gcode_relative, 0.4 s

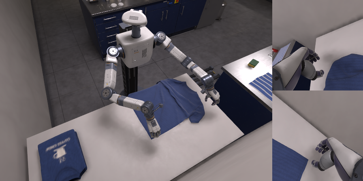R 711 -192 138, 0 0 -100, 100 0 0, 38, tips 15 21 124, 21 74 125, 4 73 125, -12 74 122, -28 76 109. L 712 341 141, 1 0 -100, -91 -42 -1, 40, tips 15 -19 125, 21 -74 125, 4 -75 125, -13 -75 122, -28 -77 109. Base. Camera 996 -490 1183, -52 27 -81, 46 89 0

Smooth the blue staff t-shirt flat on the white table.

T1 G91 G1 X-0.2 Y0.1 Z-35.9 A0.0 B0.0 C0.0 S37.7
T2 G91 G1 X-0.2 Y0.1 Z-35.8
